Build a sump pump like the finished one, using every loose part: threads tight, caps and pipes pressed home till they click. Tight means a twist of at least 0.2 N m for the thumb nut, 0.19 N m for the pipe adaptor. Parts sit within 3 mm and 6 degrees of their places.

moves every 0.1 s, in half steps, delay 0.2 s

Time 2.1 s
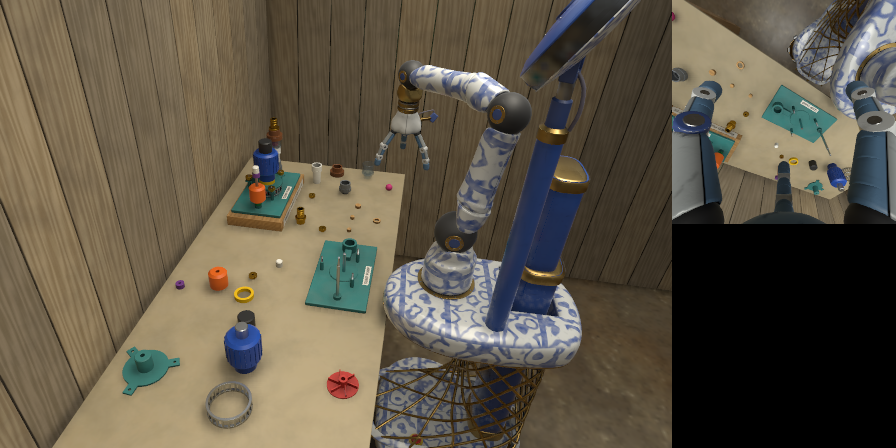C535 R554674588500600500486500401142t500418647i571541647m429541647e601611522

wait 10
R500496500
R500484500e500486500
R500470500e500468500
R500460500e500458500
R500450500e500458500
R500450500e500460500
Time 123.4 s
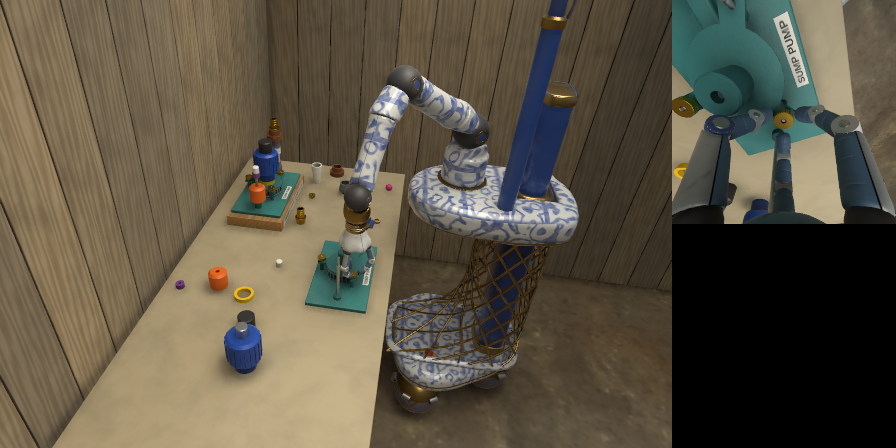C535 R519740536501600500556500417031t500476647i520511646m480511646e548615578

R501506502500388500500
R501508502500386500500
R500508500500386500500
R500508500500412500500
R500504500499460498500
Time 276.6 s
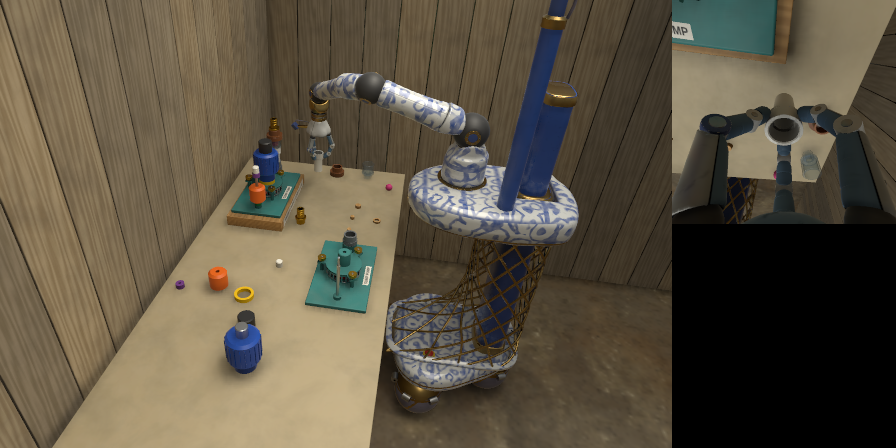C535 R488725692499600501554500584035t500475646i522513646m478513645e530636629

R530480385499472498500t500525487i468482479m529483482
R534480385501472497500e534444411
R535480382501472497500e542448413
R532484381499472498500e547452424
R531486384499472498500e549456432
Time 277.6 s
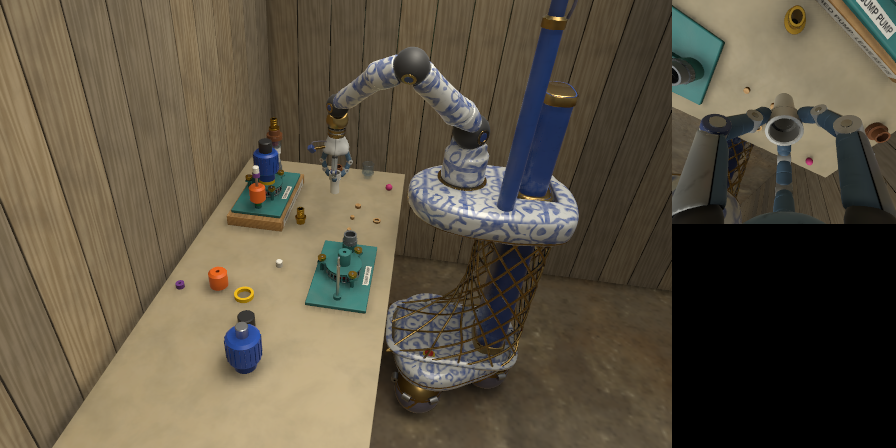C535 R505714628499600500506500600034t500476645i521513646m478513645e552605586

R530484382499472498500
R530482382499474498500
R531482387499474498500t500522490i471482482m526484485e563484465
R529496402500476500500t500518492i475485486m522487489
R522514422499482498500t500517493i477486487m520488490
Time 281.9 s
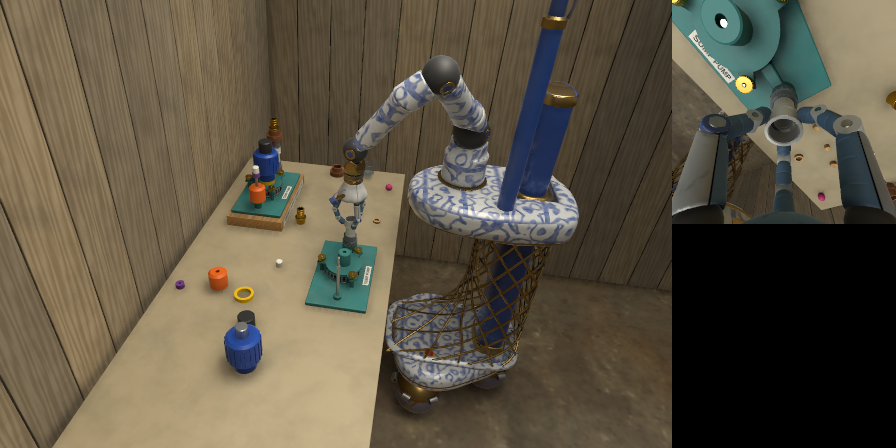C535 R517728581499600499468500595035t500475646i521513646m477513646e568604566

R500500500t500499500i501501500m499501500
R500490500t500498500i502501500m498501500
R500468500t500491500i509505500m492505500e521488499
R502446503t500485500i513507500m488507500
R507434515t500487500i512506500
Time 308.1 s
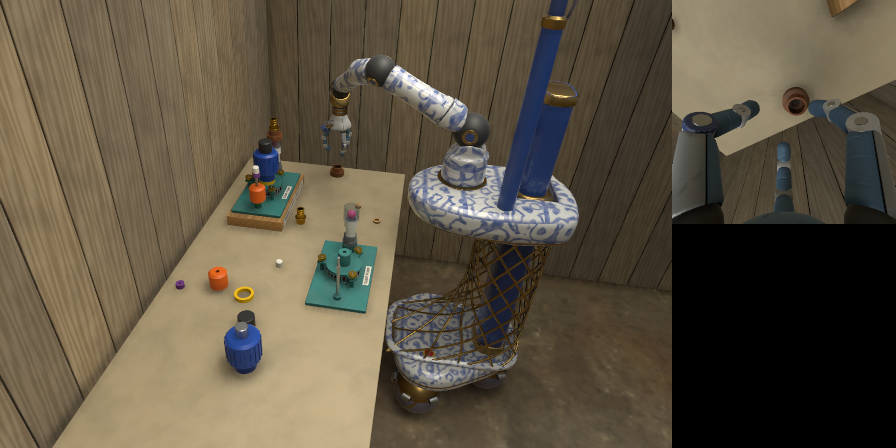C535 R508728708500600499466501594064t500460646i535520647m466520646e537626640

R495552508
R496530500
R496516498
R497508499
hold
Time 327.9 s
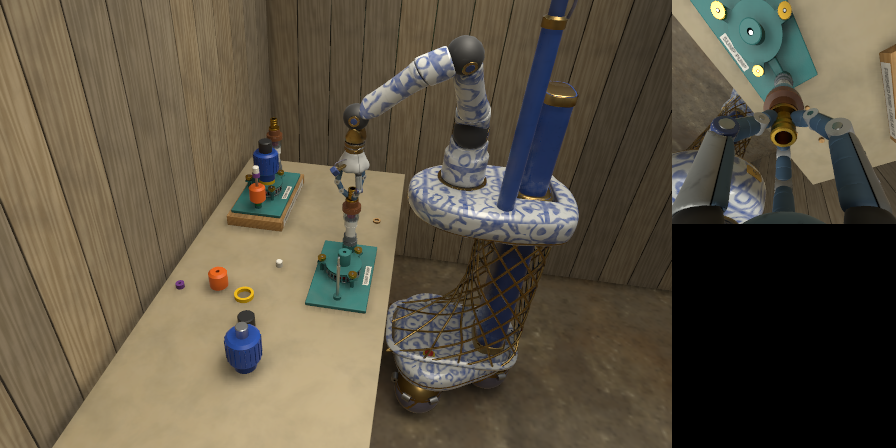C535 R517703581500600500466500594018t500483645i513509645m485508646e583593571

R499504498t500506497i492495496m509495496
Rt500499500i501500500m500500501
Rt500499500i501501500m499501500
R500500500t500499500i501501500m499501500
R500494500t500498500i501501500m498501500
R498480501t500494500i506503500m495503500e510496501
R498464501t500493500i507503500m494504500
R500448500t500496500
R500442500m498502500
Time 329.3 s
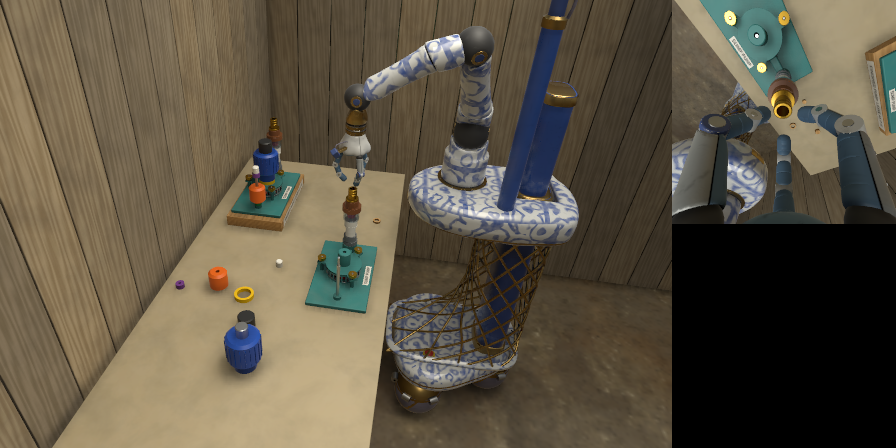C535 R517688581499600500466500594037t500474646i522514646m477513646e589588576

hold
B500501500
B501504500
B502508500
B503513500
B504518500
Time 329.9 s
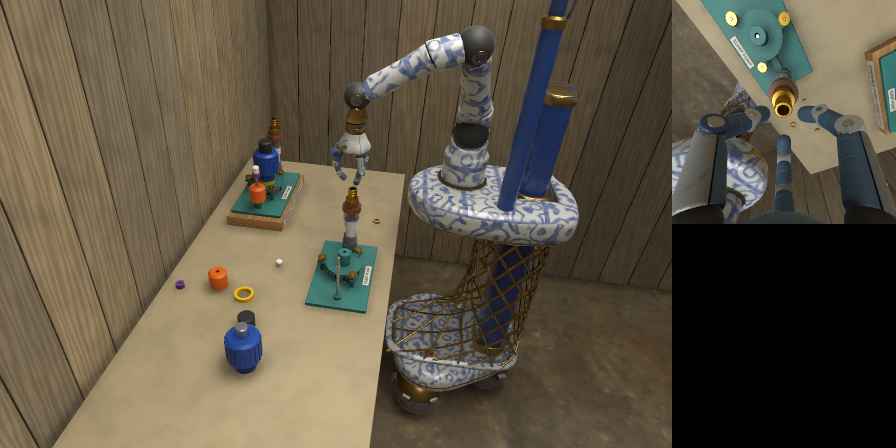C535 R517688580499600500466500594037t500473646i522514646m477513646e589588576

B505522500
B505526500
B506531499
B507535499
B508538500
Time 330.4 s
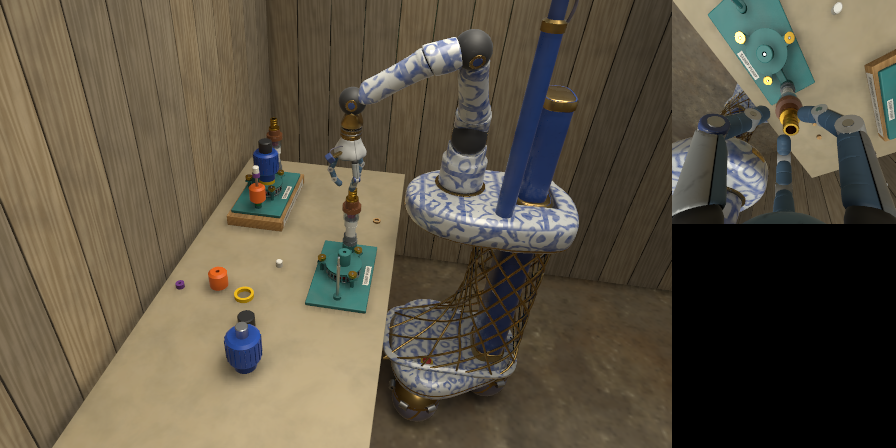C535 R513688570499600500466500594037t500473646i522514646m477513646e585588566

B509541500
B510544500
B510547500
B511550499
B511552499
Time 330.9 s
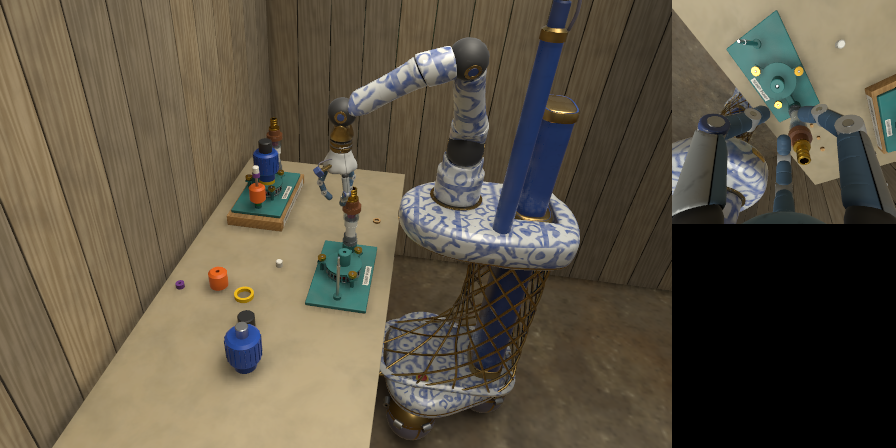C535 R505688550499600500466500594037t500473646i522514646m477513646e578588545

B511553500
B512555500
B512557499
B512558499
B512558500
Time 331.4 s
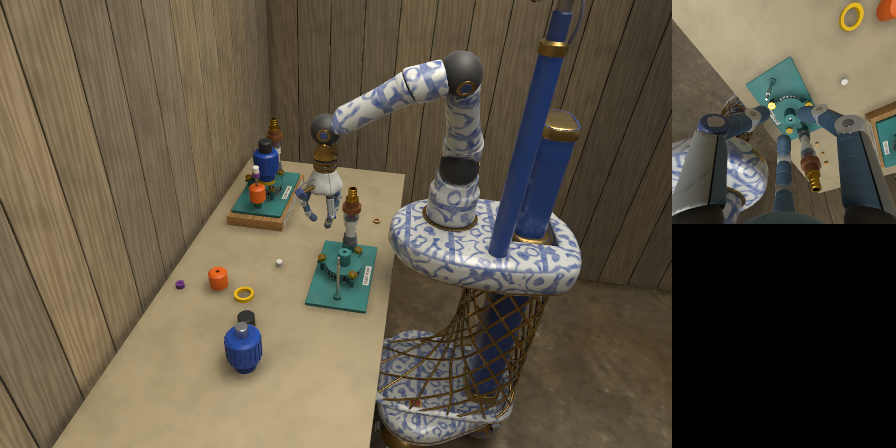C535 R495687522499600500466500594037t500473646i522514646m477513646e568588517

B512557500
B513556499
B513556499
B511555500
B511555500
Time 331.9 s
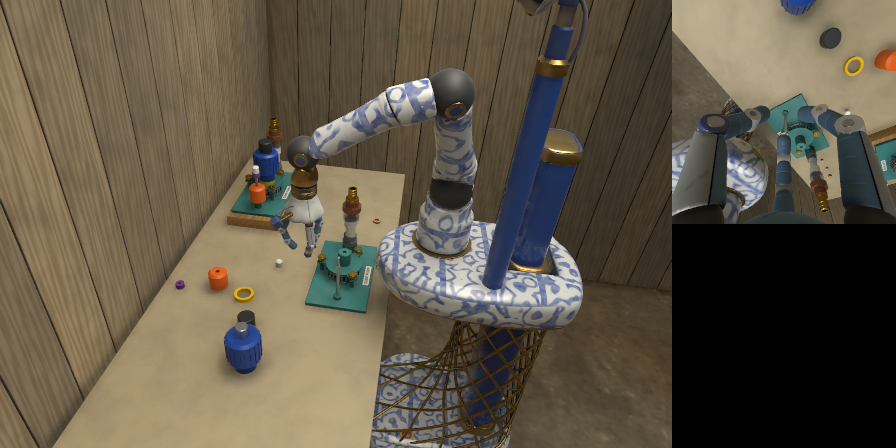C535 R484688492499600500467500594037t500473646i522514646m477513646e556588487

B511552500
B511549500
B510547499
B509544499
B509541500
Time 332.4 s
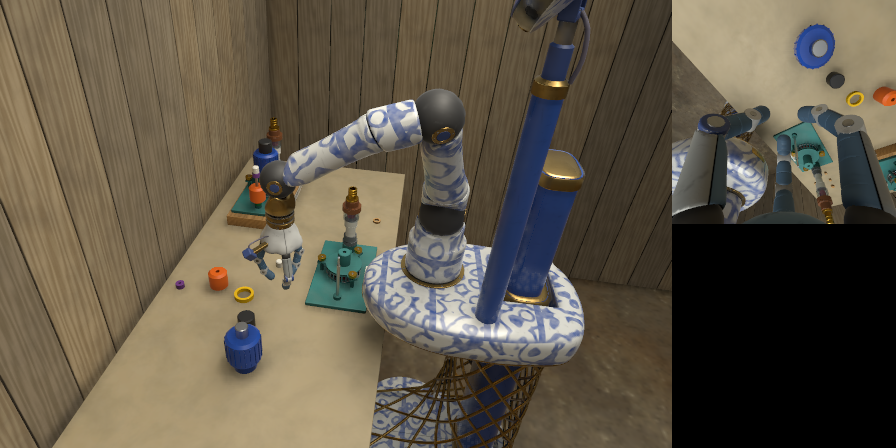C535 R473688464499600500467500594037t500473646i522514646m477513646e546588459

B508538500
B507534500
B506530500
B506526499
B505521499
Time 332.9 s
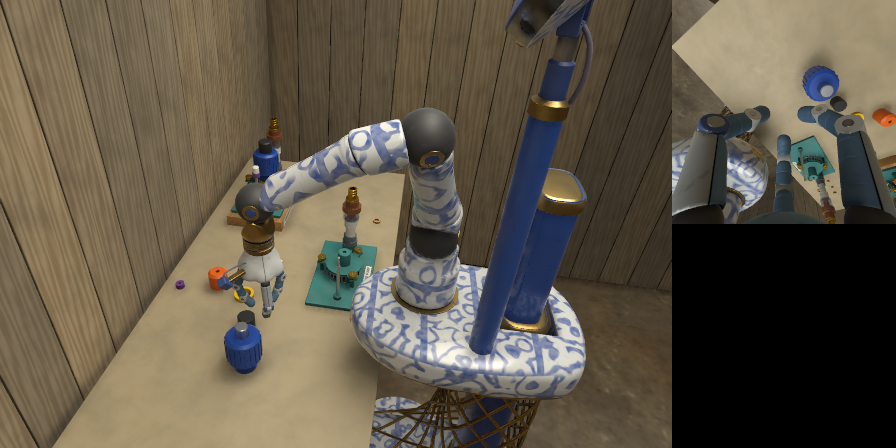C535 R465688443499600500467499594037t500473646i522514646m477513646e538588438

B504518500
B503513500
B502508500
B500504500
hold
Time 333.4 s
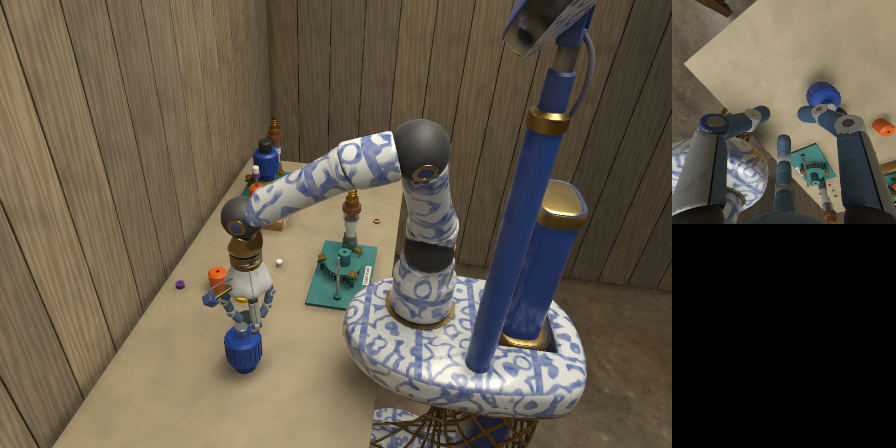C535 R461688432499600500467499594037t500473646i522514646m477513646e534588427

hold
hold
R494480499t500497500i503501500m498501500
R488464493t500495500i505502500m495503500
R472484482500498500500
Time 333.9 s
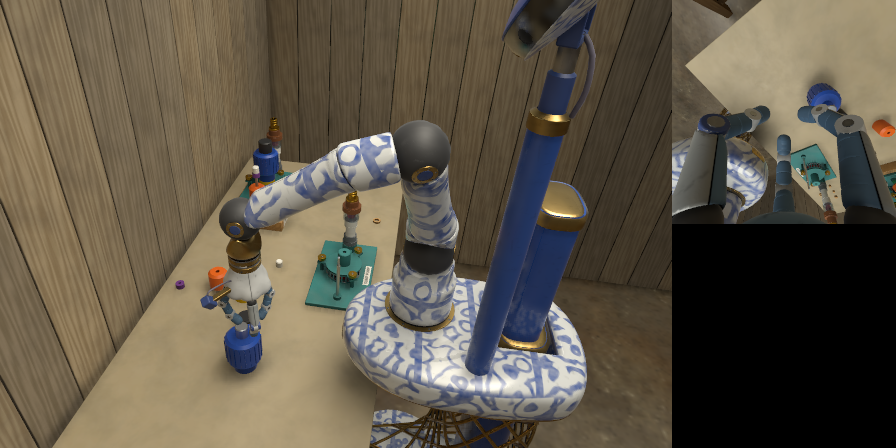C535 R461688431499600500467500594037t500473646i522514646m477513646e534588426

R457518470
R441550459500498500500
R429570452500496500500
R423580447498496501500
R422580445498496504500
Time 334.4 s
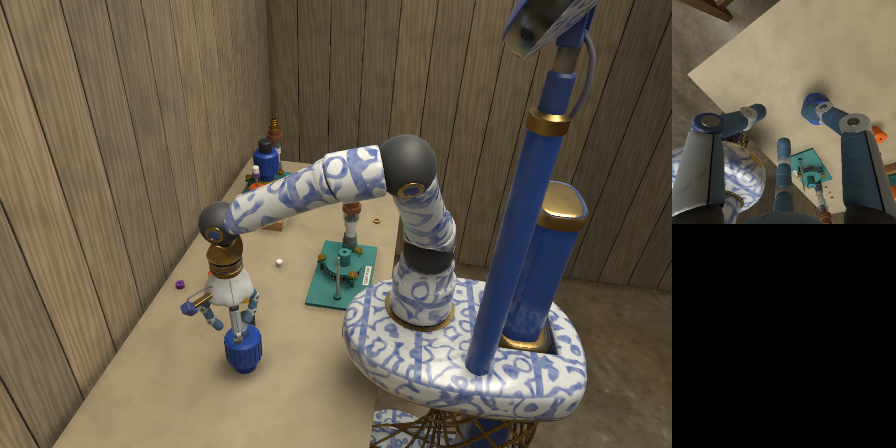C535 R452688425500600501466499594048t500468646i527516646m472516646e526594420

R423582447499496503500
R423582447499496503500e431590470
R420582449498496504500e433594481
R421580451498496504500e432596494
R424584451497496502500e434602504
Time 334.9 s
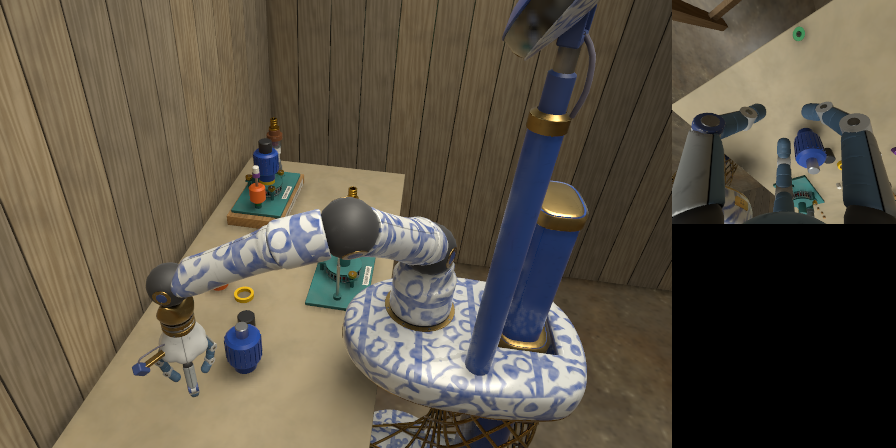C535 R431711410501600502462499593048t500468646i527516646m472516646e505616409

R432590453497496502500e438610511
R451594465
R471590481498498504500
R487568491
R496544498
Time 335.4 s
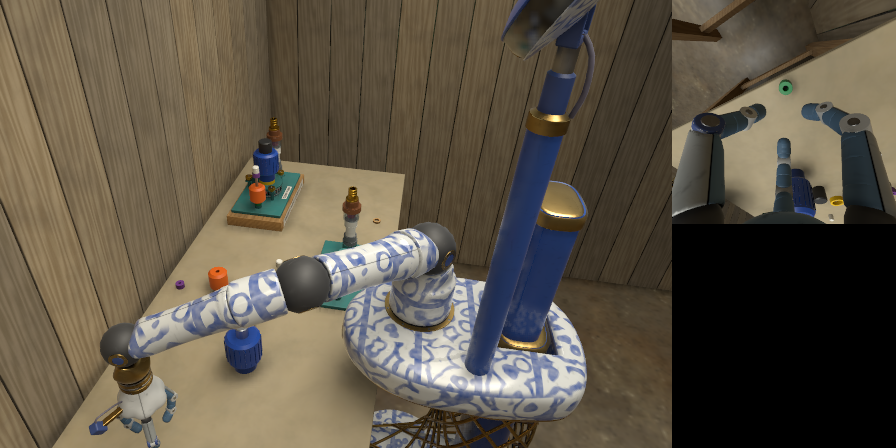C535 R412735398501600501459499591048t500468646i527516646m472516646e488646411

R500524500
R500512500
hold
hold
hold
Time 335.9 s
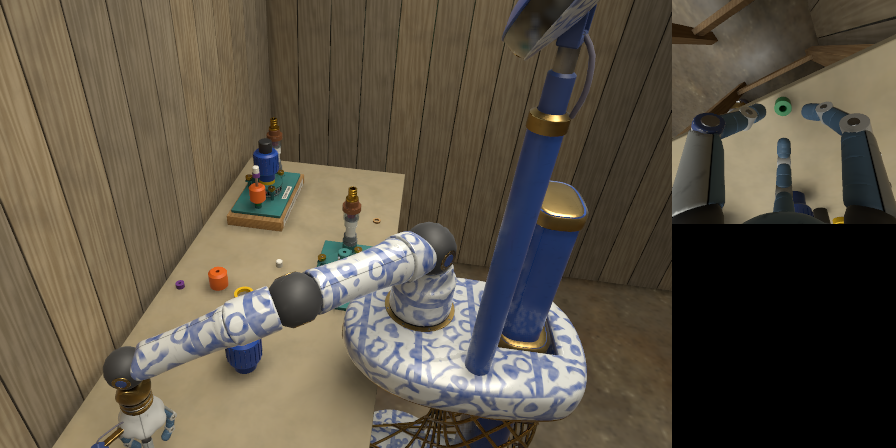C535 R411746397500600500459499591048t500468646i527516646m472516646e485654412

R500520500
R502538499
R502540499
R502532499
R500522500
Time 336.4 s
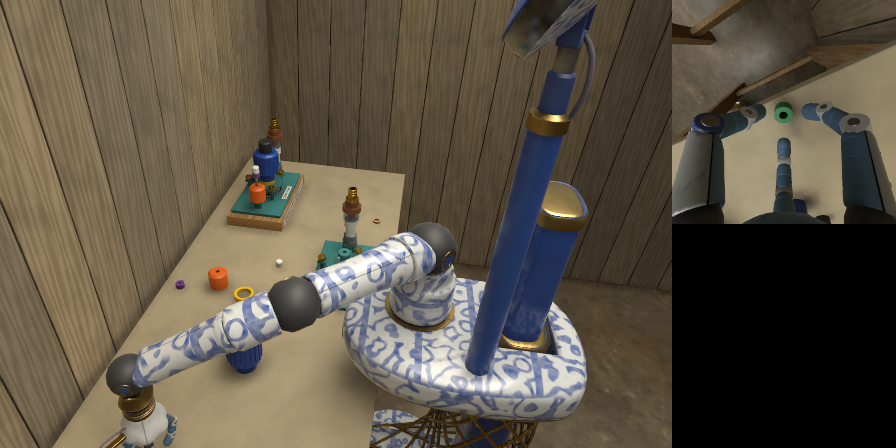C535 R411752397500600500459499591048t500468646i527516646m472516646e485657412

R500514500
hold
hold
hold
hold
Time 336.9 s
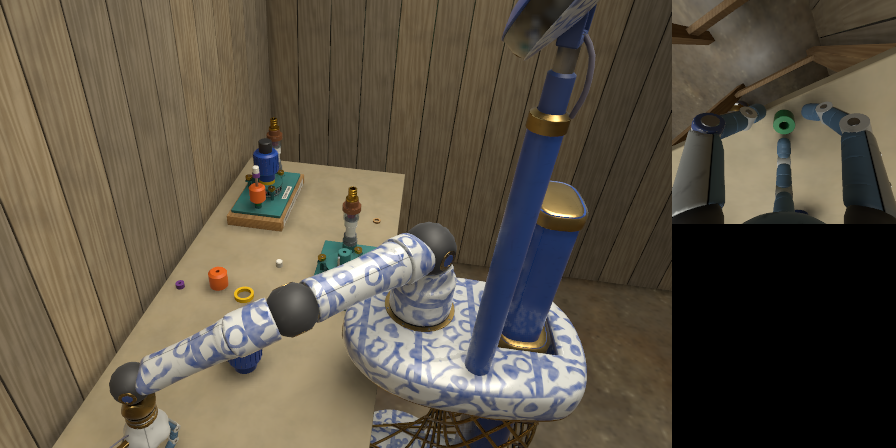C535 R411756397499600500459499591048t500468646i527516646m472516646e484661413

hold
R499500498
hold
R500500500
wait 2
Rt500501500i498499500m502499500
Rt500504500i496498500m504498500
hold
Rt500504500i497498500m504498500
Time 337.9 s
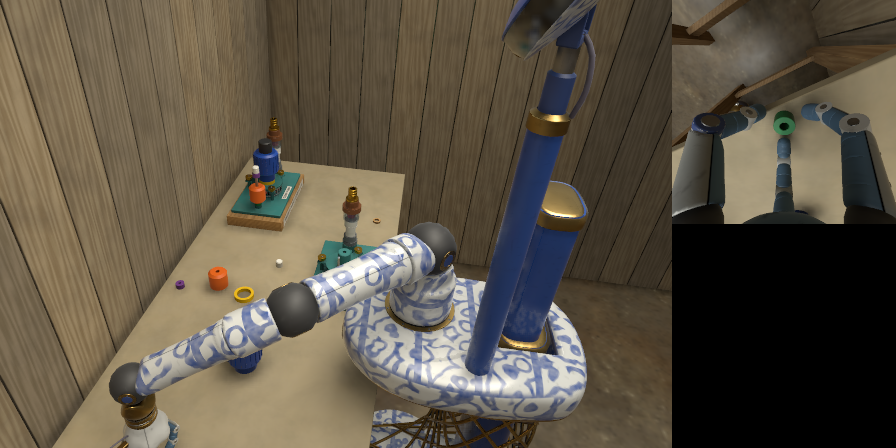C535 R411756397499600500459499591046t500469646i527515646m473516646e484661413

Rt500504500i497498500m504498500
Ri497498500m504498500
Rt500503500i497498500m504498500
Rt500503500i496498500m504498500
Rt500503500m504497500
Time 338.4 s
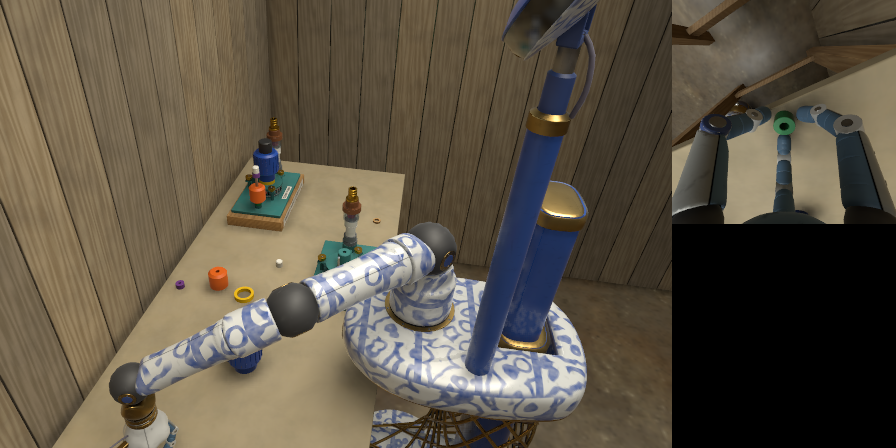C535 R411756397499600500459499591034t500475646i522512646m479513646e484661413

Rt500503500i496498500m504497500
Rt500503500i496498500m504497500
Rt500504500m504498500
Rt500504501i501500500m501500500
Rt500501499i496498498m504498498
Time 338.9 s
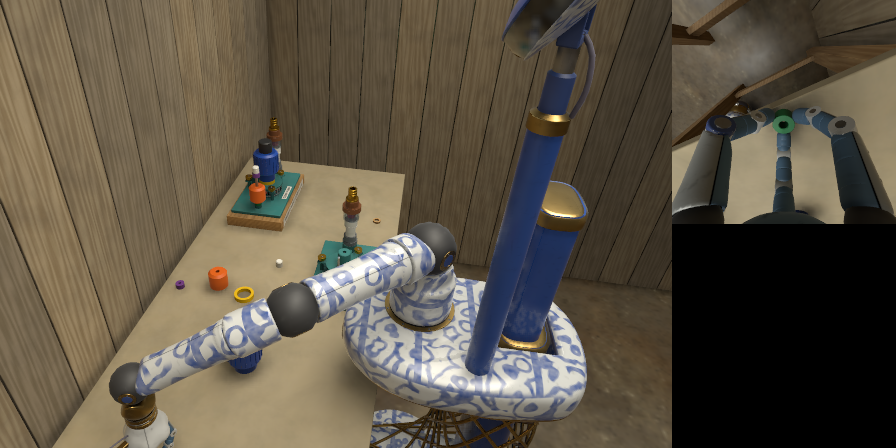C535 R411756397499600500459499591024t500479646i517510647m484509647e484661413

Rt500505497i491495495m509494495
Rt500509495i485492493m514491492
hold
Ri488493494m513493493
hold
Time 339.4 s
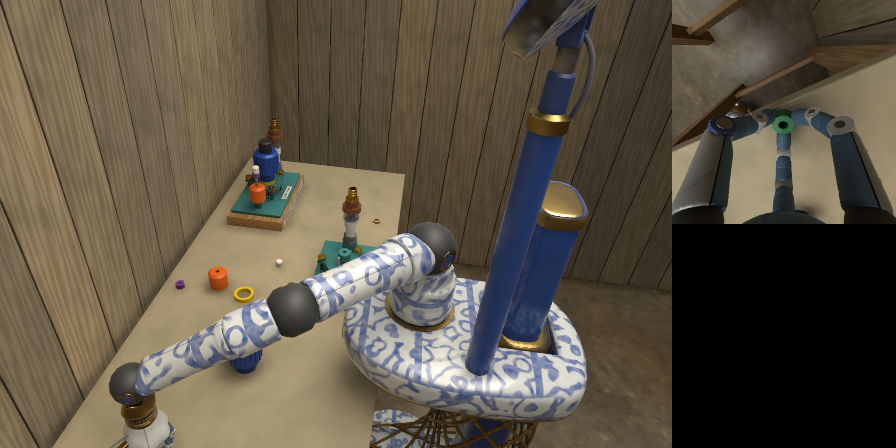C535 R411756397499600500459499591020t500481646i516509646m485508646e484661413

hold
R500472500
R501438502
R504410507
R510392515e526418488
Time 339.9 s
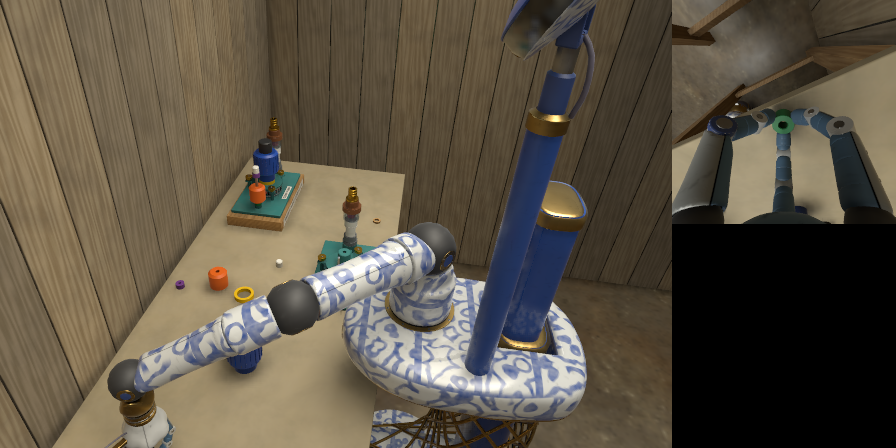C535 R411752397499600500459500591020t500481646i516509646m485508646e484659412

R524392534e535406487
R539402554
R554426577
R566452596
R571470604
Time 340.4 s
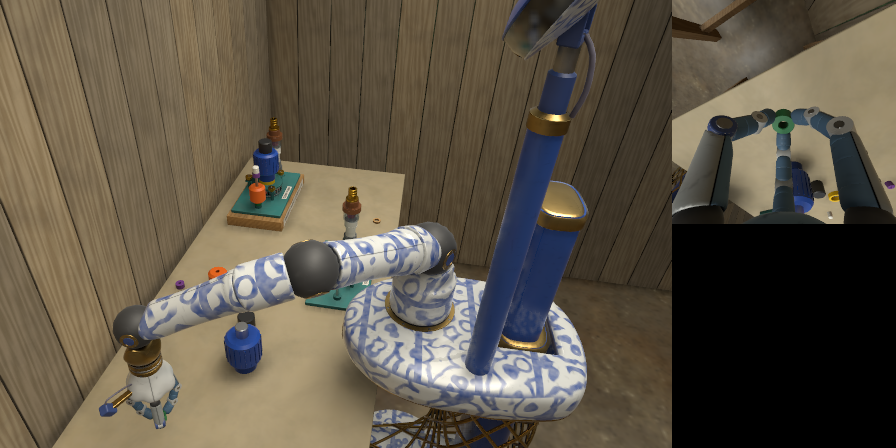C535 R417725406498600499459500591020t500481646i516509646m485508646e492634410

R573480608e534432523
R570484607e527442528
R568484606e523446535
R566484607e520450542
R566484607e517454546
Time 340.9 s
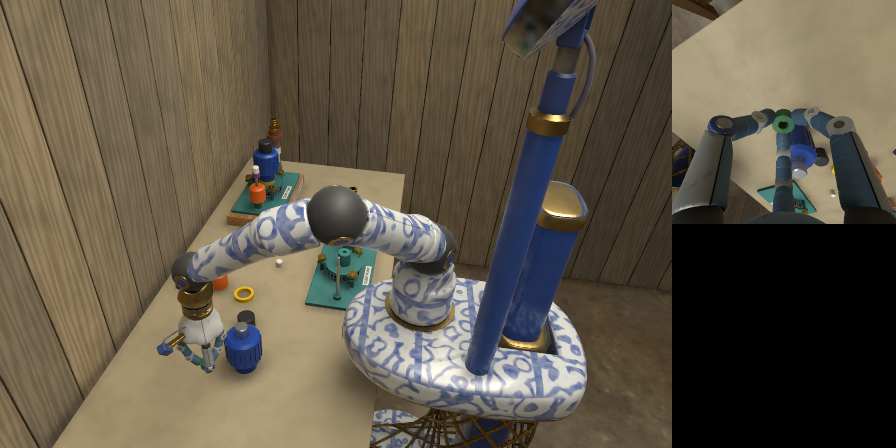C535 R436718434498600499459500591020t500481646i516509646m485508646e502612416

R568484606e517456549
R572484606e518458550
R574484605e519460552
R575482604e517464553
R578482604e521466555
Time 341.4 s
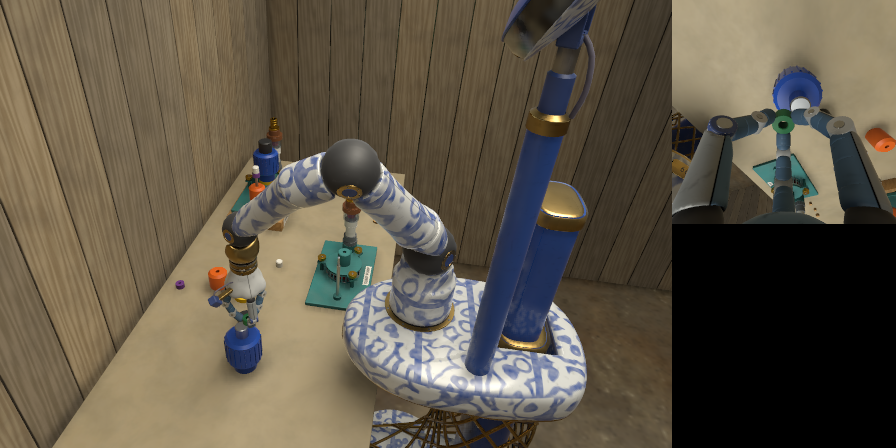C535 R455714463498600499459500591020t500481646i516509646m485508646e508598430

R580482603e522470557
R582478602e525472555
R579474599e529474553
R580470596i488494494m512494494e531476549
R583470594e533478545
